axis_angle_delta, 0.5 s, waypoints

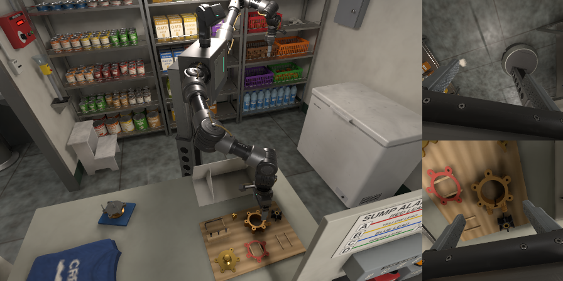R 474 -593 148, 0 0 -100, -45 89 0, 100. L 370 518 481, 0 0 -100, 0 -100 0, 110. Base. Camera 469 -1214 1023, -25 74 -63, 96 29 -4

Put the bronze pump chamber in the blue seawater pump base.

right position: -0.5 -0.2 -11.5; rotation: 0.03 0.14 -0.99 0.6
left position: 0.0 0.0 0.0
